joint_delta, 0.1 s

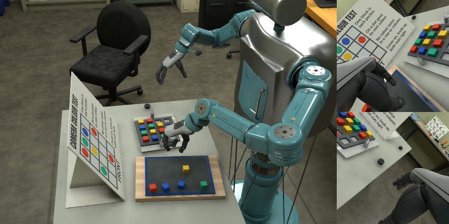R joints -3 51 11 144 44 -93 34, 353 -323 77, -11 0 -99, 99 0 -11, 96, tips 15 -12 123, 21 106 124, 4 106 125. L joints 91 48 -95 118 51 -59 56, 493 137 87, 0 0 -100, -90 43 0, 17, tips 15 -25 124, 15 -70 125, 6 -43 74. Torso joints 300. Base. Camera 837 1112 1024, -25 -76 -60, -95 30 2

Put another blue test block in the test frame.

R500500499499499500500500t500500500 L513599485481597595315501t500500500i500500500m500500500 B500500500
